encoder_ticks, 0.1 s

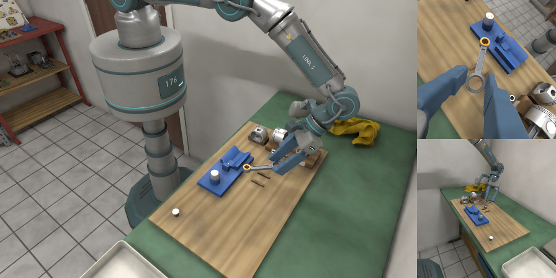R joints 2 81 49 -19 81 -27, 628 -97 88, -50 -31 -81, -55 83 2, 37. Torso joints 360. Camera 802 -681 675, -44 62 -65, 83 55 -4
2067,2975,2608,1831,2965,1738,37,360

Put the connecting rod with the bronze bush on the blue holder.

2111,2988,2569,1908,3025,1832,27,360
